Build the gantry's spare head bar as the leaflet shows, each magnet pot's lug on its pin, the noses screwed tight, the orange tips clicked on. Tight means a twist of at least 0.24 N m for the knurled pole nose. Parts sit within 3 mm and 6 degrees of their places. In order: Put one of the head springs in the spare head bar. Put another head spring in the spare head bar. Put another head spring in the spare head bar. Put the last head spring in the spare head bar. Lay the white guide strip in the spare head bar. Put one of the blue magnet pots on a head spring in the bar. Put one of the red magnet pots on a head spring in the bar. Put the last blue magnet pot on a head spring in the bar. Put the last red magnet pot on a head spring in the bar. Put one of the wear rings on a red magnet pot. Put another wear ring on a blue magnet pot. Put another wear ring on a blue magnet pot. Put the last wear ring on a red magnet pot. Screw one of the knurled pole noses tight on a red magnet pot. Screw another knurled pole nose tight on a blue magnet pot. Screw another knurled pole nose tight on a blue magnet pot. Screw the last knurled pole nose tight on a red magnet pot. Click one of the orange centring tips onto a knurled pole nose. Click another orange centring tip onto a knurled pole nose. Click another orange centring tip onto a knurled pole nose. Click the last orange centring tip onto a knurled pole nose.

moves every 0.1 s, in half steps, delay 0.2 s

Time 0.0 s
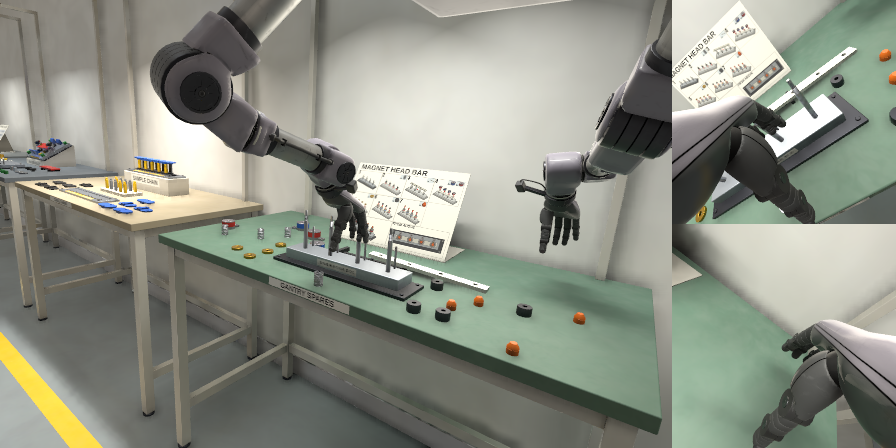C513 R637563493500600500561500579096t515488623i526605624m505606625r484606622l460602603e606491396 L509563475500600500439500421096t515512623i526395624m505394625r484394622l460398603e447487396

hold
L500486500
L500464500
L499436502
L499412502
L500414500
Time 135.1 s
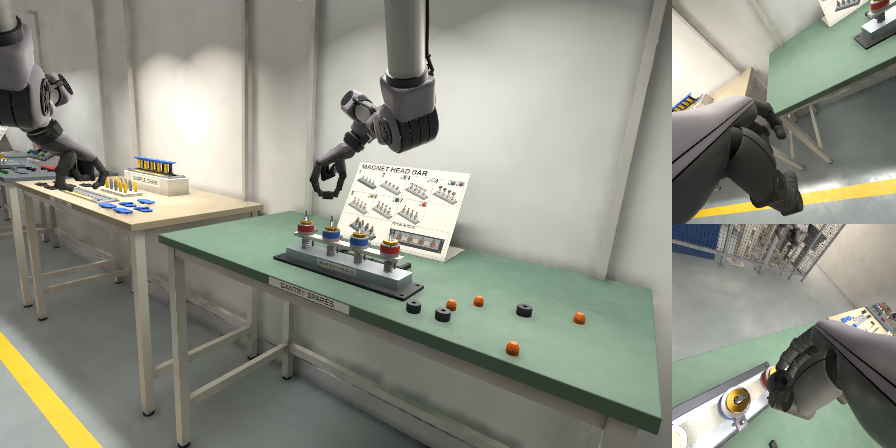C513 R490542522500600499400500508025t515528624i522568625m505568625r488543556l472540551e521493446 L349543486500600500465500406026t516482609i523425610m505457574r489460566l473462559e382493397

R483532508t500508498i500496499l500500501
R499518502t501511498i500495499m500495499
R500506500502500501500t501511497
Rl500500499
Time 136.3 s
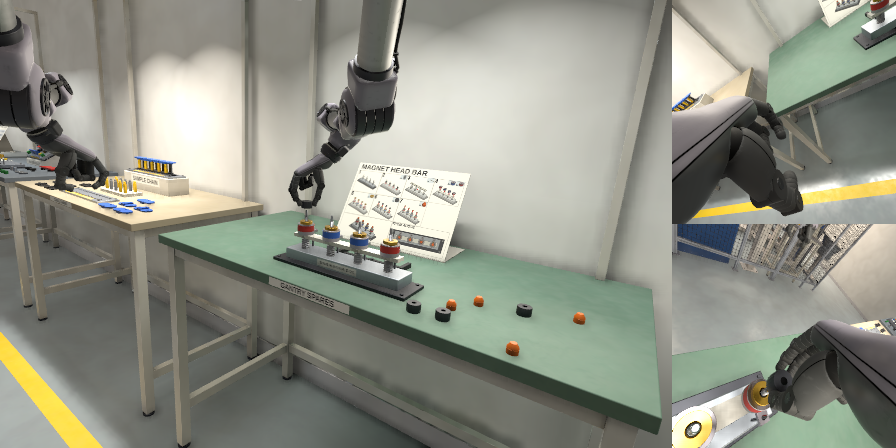C513 R481550526500600500400500500025t515527624i522568625m505567625r488543556l472540551e513489451 L349543486500600500465500406026t516482609i523425610m505457574r489460566l473462559e382493397

R498522499500518500500t501512497m500494498
R498522499500542500500t501509498i500495499m500495499r500500499
R498518499500566500500t500506499i500497499m500497499
R499514497500566500500t500502500i500499500m500499500r500501500
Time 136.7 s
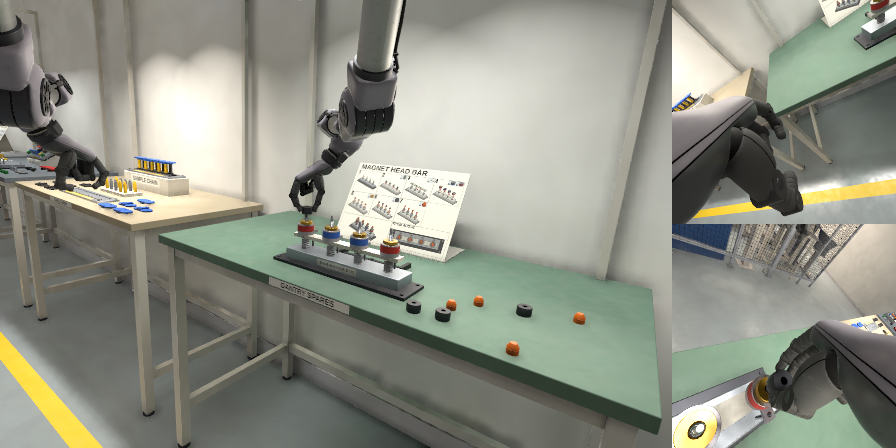C513 R481555526500600500400500509024t515528624i522568626m505568625r488543556l472540551e513492448 L349543486500600500465500406026t516482609i523425610m505457574r489460566l473462559e382493397

R501510498500550500500t500501500i500500499m500500499r500500501
R502506501500530500500t500499500i500501500
Rm500500499
Rt500499499m500501500
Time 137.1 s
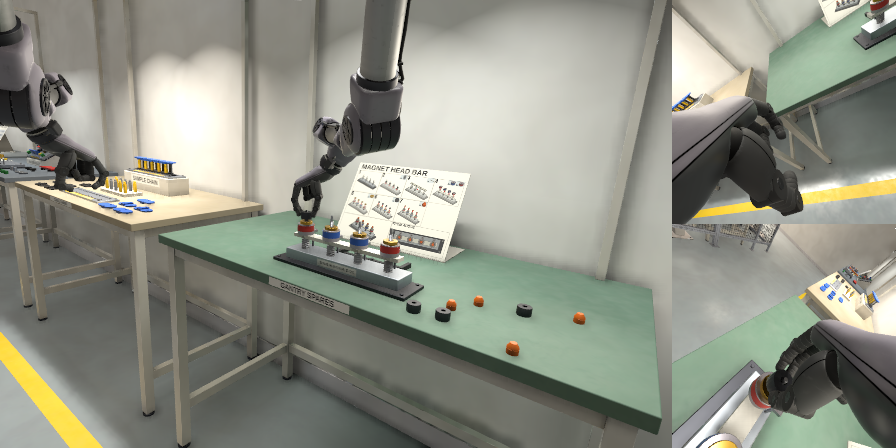C513 R481557526500600499412500548027t515527625i522569625m505569625r488543556l472540551e514498438 L349543486500600500465500406026t516482609i523425610m505457574r489460566l473462559e382493397

Rt501497500i500502500m500502500
Ri500503500m500503500
R500500500t500497500
R488498500t500498500i500501500m500501500r500500501l500500501
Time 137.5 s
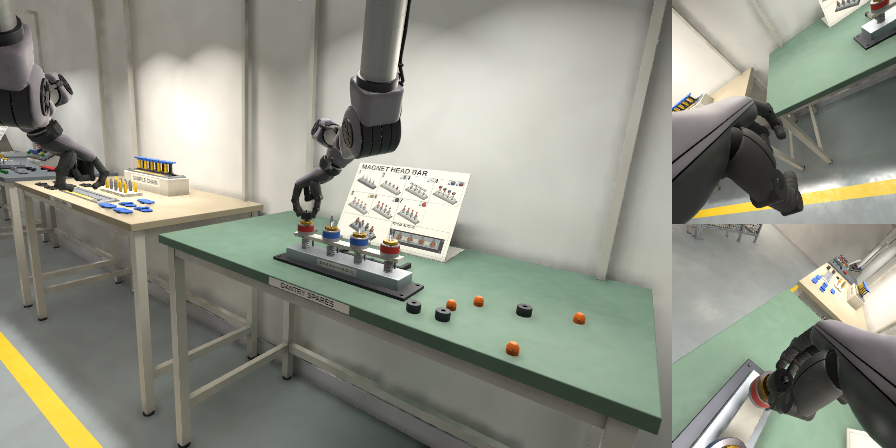C513 R481558526500600499413500550031t515525624i523571626m505571625r488543557l472540551e515499438 L349543486500600500465500406026t516482609i523425610m505457574r489460566l473462559e382493397

R469496497i500499500m500499500r500498504l500499504
R457496497t500499500r500499505
R458496500r500499505l500499504
R467498508r500499504l500499504
